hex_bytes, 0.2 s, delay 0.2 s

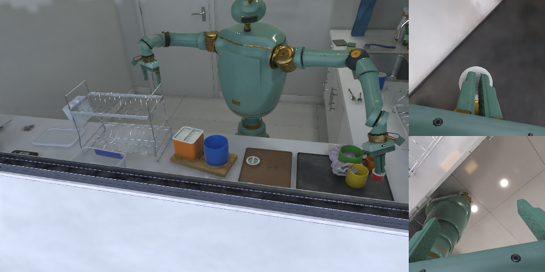R -347 733 1620, 0 100 0, -71 0 70, 110. L 633 864 928, 11 92 -37, -95 0 -30, 7. Base. Camera 994, -4 57 82, 100 7 0

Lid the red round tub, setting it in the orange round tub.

8008008008008008000006C96D677D8117FB7DDF92800800800
